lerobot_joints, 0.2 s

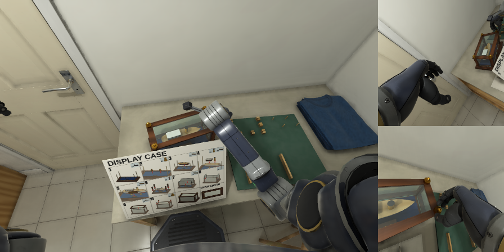R joints 34 21 -62 103 -14 -94 60, 480 -176 986, 0 0 -100, 83 -56 0, 22, tips 14 29 124, 24 65 125, 6 66 125, -10 41 64, -22 40 57. L joints 94 67 -45 101 99 -94 -28, 377 413 1259, 18 -11 -98, -85 49 -21, 66, tips 15 -6 125, 21 -87 125, 4 -87 125, -12 -88 122, -27 -89 109. Torso joints 728. Base. Head -9 56. Camera 102 -9 1576, 54 -8 -83, -15 -99 0
{"right_j1.pos": 34.3, "right_j2.pos": 21.1, "right_j3.pos": -61.7, "right_j4.pos": 102.5, "right_j5.pos": -14.1, "right_j6.pos": -94.5, "right_j7.pos": 59.5, "right_grip.pos": 23, "right_thumb_x.pos": 13.7, "right_thumb_y.pos": 28.8, "right_thumb_z.pos": 123.7, "right_index_x.pos": 23.6, "right_index_y.pos": 65.2, "right_index_z.pos": 124.7, "right_middle_x.pos": 6.1, "right_middle_y.pos": 66.1, "right_middle_z.pos": 124.9, "right_ring_x.pos": -9.8, "right_ring_y.pos": 41.1, "right_ring_z.pos": 63.6, "right_little_x.pos": -21.6, "right_little_y.pos": 40.3, "right_little_z.pos": 57.3, "left_j1.pos": 94.4, "left_j2.pos": 67.3, "left_j3.pos": -44.9, "left_j4.pos": 101.5, "left_j5.pos": 99.2, "left_j6.pos": -94.2, "left_j7.pos": -27.6, "left_grip.pos": 69, "left_thumb_x.pos": 15.2, "left_thumb_y.pos": -6.4, "left_thumb_z.pos": 124.8, "left_index_x.pos": 21.5, "left_index_y.pos": -87.2, "left_index_z.pos": 125.4, "left_middle_x.pos": 4.1, "left_middle_y.pos": -87.4, "left_middle_z.pos": 125.4, "left_ring_x.pos": -12.4, "left_ring_y.pos": -87.7, "left_ring_z.pos": 121.6, "left_little_x.pos": -27.1, "left_little_y.pos": -88.7, "left_little_z.pos": 109.3, "t1.pos": 727.8, "forward.pos": 0.0, "left.pos": 0.0, "turn_left.pos": 0.0, "pan.pos": -8.5, "tilt.pos": 56.5}

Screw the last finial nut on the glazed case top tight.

{"right_j1.pos": 34.4, "right_j2.pos": 21.2, "right_j3.pos": -61.6, "right_j4.pos": 102.6, "right_j5.pos": -14.0, "right_j6.pos": -94.5, "right_j7.pos": 59.4, "right_grip.pos": 25, "right_thumb_x.pos": 14.7, "right_thumb_y.pos": 26.8, "right_thumb_z.pos": 124.7, "right_index_x.pos": 23.6, "right_index_y.pos": 66.2, "right_index_z.pos": 125.7, "right_middle_x.pos": 6.1, "right_middle_y.pos": 66.2, "right_middle_z.pos": 124.9, "right_ring_x.pos": -9.8, "right_ring_y.pos": 41.1, "right_ring_z.pos": 65.6, "right_little_x.pos": -21.5, "right_little_y.pos": 39.3, "right_little_z.pos": 58.3, "left_j1.pos": 94.4, "left_j2.pos": 67.2, "left_j3.pos": -45.0, "left_j4.pos": 101.5, "left_j5.pos": 99.1, "left_j6.pos": -94.2, "left_j7.pos": -27.6, "left_grip.pos": 69, "left_thumb_x.pos": 15.2, "left_thumb_y.pos": -6.4, "left_thumb_z.pos": 124.8, "left_index_x.pos": 21.5, "left_index_y.pos": -87.0, "left_index_z.pos": 125.4, "left_middle_x.pos": 4.1, "left_middle_y.pos": -87.7, "left_middle_z.pos": 125.3, "left_ring_x.pos": -12.1, "left_ring_y.pos": -88.1, "left_ring_z.pos": 121.6, "left_little_x.pos": -27.5, "left_little_y.pos": -89.7, "left_little_z.pos": 109.0, "t1.pos": 727.9, "forward.pos": 0.0, "left.pos": 0.0, "turn_left.pos": 0.0, "pan.pos": -8.5, "tilt.pos": 56.5}
